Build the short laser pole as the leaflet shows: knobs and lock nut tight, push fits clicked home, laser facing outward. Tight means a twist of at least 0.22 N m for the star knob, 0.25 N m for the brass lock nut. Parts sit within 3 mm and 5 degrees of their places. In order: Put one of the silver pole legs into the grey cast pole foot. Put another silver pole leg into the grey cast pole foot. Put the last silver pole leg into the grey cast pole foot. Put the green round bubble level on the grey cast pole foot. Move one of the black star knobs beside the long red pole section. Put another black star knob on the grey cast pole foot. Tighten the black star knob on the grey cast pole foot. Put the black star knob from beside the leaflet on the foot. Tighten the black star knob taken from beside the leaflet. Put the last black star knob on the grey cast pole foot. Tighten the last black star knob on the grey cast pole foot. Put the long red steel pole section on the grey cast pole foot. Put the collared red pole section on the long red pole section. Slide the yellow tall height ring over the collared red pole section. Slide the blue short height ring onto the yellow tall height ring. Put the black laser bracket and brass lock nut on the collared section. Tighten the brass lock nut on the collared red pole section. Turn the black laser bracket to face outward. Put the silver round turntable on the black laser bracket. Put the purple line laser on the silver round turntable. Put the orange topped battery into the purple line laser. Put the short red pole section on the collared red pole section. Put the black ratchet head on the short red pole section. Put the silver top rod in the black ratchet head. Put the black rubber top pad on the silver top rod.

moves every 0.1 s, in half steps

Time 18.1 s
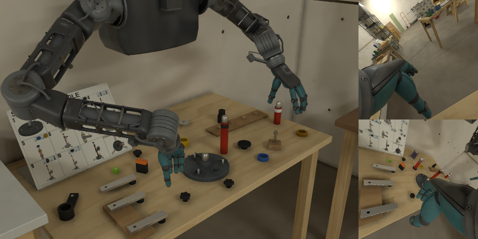C526 R488654486505600496510504599055t515512624i521581625m504582625r488583622e402586477 L585630556500600500437500578096t515512623i521394624m504394625r487393622e580589666

R474532504500464504500e520506495
R477532505500464504500
R476534508500464504500
R475534506500464504500
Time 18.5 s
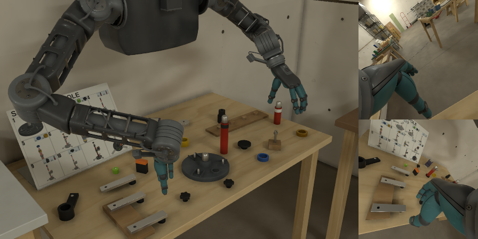C526 R483662488503600497483503598055t515512624i521581625m504582625r488583622e405588477 L585630556500600500437500578096t515512623i521394624m504394625r487393622e580589666

R474532504502464503500
R474532504502464503500
R476534503499464503500
R477534505501464502500
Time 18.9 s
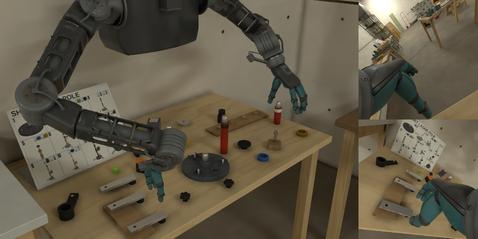C526 R477669489501600499456502590055t515512624i521581625m504582625r488583622e408590477 L585630556500600500437500578096t515512623i521394624m504394625r487393622e580589666

R480532505502464503500
R483524503502472503500
R487516501501482502500
R491508501500490500500
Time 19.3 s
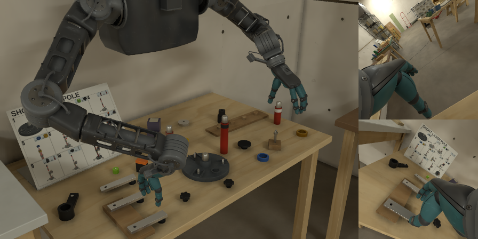C526 R474674489500600500440500580055t515512624i521581625m504582625r488583622e411592478 L585630556500600500437500578096t515512623i521394624m504394625r487393622e580589666

R496504500
hold
hold
R500514500
R499530498
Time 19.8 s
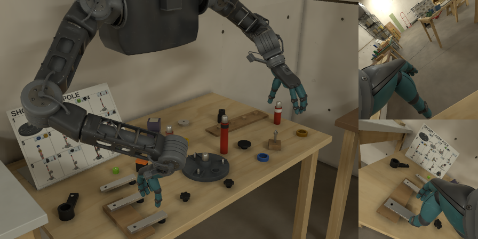C526 R474675489500600500440500580055t515512624i521581625m504582625r488583622e411593478 L585630556500600500437500578096t515512623i521394624m504394625r487393622e580589666

R499546498
R501556497500498500500
R499560498498498501500
R500556500
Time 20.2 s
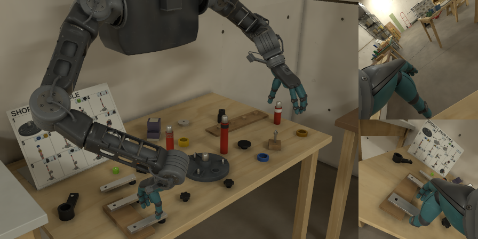C526 R473687489500600500439500579055t515512624i521581625m504582625r488583622e415597480 L585630556500600500437500578096t515512623i521394624m504394625r487393622e580589666

R500544500
R499530498
R499514498
R500504500
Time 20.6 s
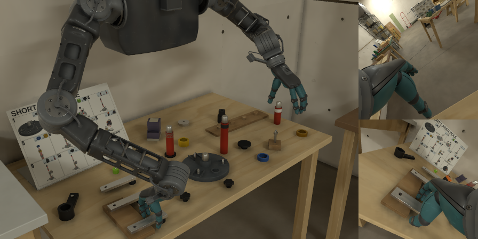C526 R473694489500600500439500579055t515512624i521581625m504582625r488583622e418600482 L585630556500600500437500578096t515512623i521394624m504394625r487393622e580589666

R500500500
hold
Rt500506500i500495500m500495500r500495500
hold
Rt500506500i500495500m500495500r500495500
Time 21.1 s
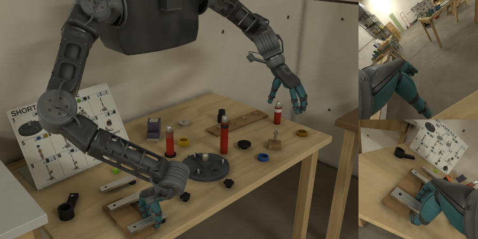C526 R473694489500600500439500579046t515517624i521577626m504578625r488579622e418600482 L585630556500600500437500578096t515512623i521394624m504394625r487393622e580589666

Rt500504500i500495500m500495500r500495500
Rt500504500i500495500m500496500r500495500
Ri500495500m500496500r500495500
Rt500504500i500494500m500496500r500495500
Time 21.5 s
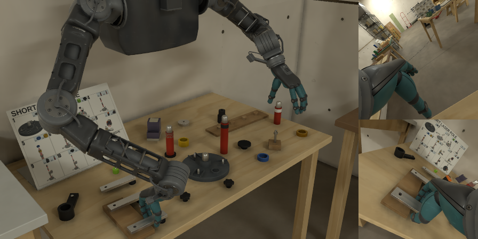C526 R473694489500600500439500579036t515521624i521571626m504573625r488572622e418600482 L585630556500600500437500578096t515512623i521394624m504394625r487393622e580589666

Rt500504500i500494500m500496500r500495500
Rt500504500i500494500m500496500r500495500
Rt499504500i500500499m500496500r500495500
Rt499504500i500501500m500496500r500495500
